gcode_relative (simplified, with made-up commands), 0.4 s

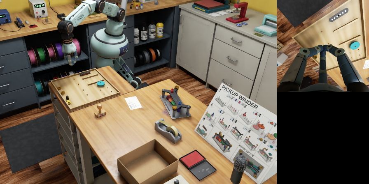R 40 -674 945, 2 1 -100, 100 3 2, 0, tips 0 -7 146, 6 3 147, -6 3 147. Base. Camera 1211 -1893 1824, -39 73 -56, 88 48 1

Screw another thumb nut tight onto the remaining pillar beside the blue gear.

M100 (base) -8.1 -6.9 0.0
